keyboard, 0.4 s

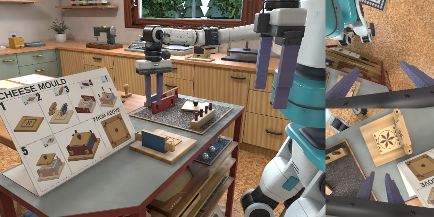R -33 329 979, 0 100 -1, -91 0 -42, 32. L 228 157 537, 0 100 0, -8 0 -100, 128. Base. Camera 462, 0 34 94, 100 0 0

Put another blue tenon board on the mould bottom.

R> a3 w91 e17
